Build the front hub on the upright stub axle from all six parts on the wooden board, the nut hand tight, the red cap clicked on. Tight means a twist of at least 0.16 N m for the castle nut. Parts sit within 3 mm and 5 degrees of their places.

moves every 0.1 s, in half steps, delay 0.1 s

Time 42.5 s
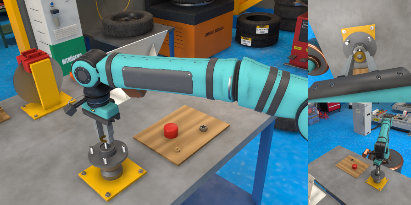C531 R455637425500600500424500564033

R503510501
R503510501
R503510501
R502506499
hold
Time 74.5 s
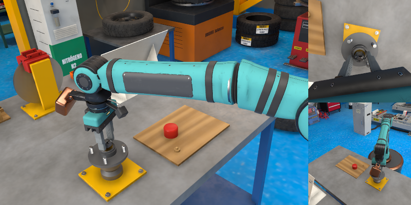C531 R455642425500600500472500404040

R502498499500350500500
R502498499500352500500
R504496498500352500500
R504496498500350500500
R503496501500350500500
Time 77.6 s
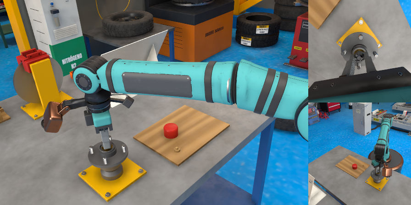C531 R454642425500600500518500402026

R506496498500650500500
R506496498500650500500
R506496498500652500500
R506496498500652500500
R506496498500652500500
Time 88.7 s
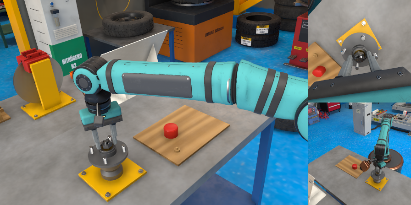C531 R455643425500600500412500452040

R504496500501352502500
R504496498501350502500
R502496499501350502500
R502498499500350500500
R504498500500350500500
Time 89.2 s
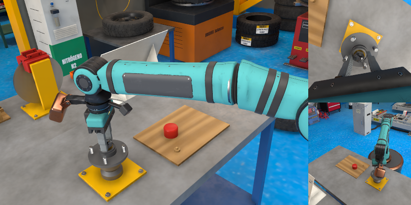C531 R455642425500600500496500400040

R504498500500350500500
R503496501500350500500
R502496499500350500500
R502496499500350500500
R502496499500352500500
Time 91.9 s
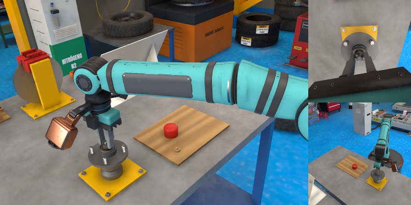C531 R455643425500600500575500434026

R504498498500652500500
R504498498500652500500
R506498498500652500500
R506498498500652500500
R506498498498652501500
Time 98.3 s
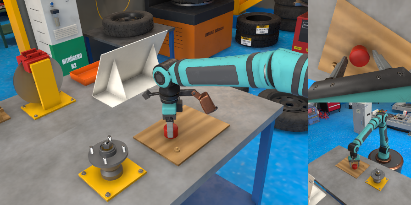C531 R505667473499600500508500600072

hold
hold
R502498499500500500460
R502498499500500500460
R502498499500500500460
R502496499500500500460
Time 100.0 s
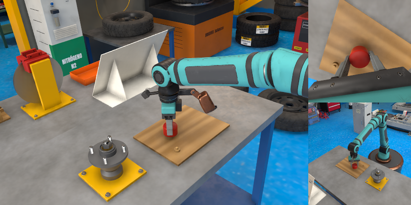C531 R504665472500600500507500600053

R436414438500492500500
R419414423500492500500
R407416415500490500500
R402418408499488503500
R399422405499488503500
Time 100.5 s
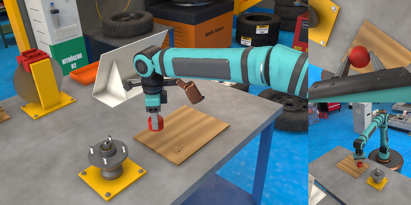C531 R490649459500600501502499600053

R397424401499486503500
R397428400498488501500
R395432400498488501500
R398440403498490501500
R405452409499490503500
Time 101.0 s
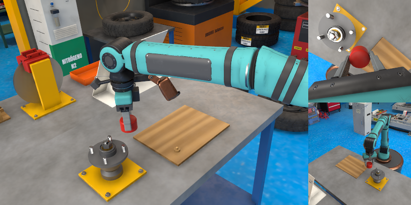C531 R469635440500600500493500600053

R422466419499492503500
R440484436
R463502457500496500500
R480514478
R494514490
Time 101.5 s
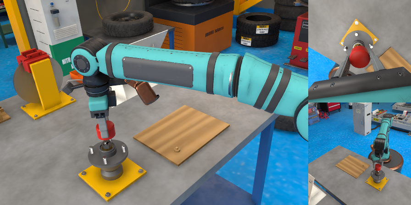C531 R455631426500600500489500599053

R498508496
hold
hold
hold
hold
R504514500
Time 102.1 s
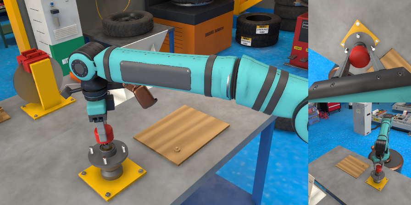C531 R454632425500600500488500599053

R504528500
R504538500
R504538498
R504534498
R504530498
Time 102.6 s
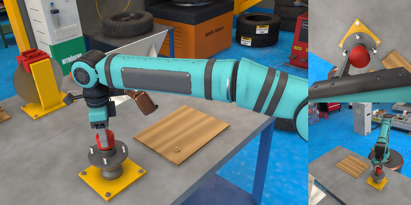C531 R454639425500600500488500599053

R502526499
R502524499
R502516499
hold
R502508499
R502500499
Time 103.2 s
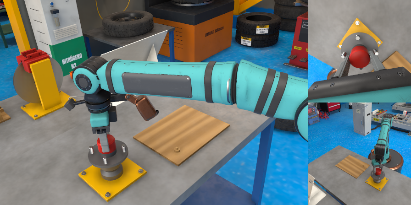C531 R455642425500600500488500599053

R500496500
R500492500
hold
R502492499
hold
hold
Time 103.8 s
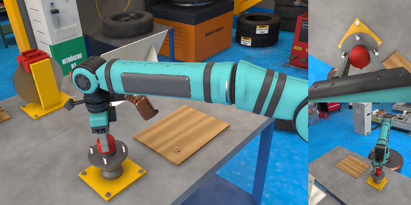C531 R454642425500600500488500599053

R502492499501500502531
hold
hold
hold
R504488498
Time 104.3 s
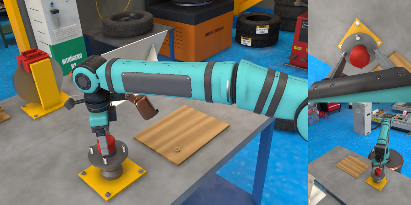C531 R454642425500600500488500599084

R506474500
R506452500
R506432500
R506418498
R505410496
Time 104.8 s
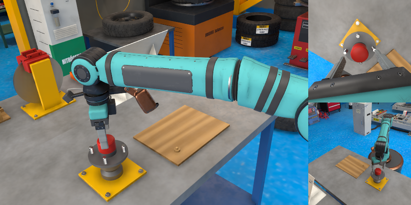C531 R455636425500600500488500599084

R505422496
hold
R504474498
hold
hold
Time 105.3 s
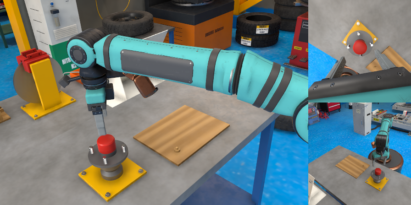C531 R455623425500600500488500599084

hold
hold
hold
hold
hold
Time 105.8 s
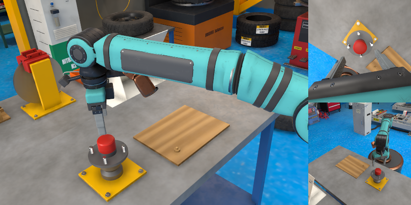C531 R455623425500600500488500599084

hold
hold
hold
hold
hold
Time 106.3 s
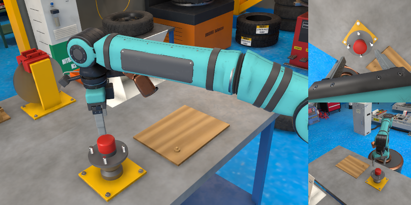C531 R455623425500600500488500599084

done
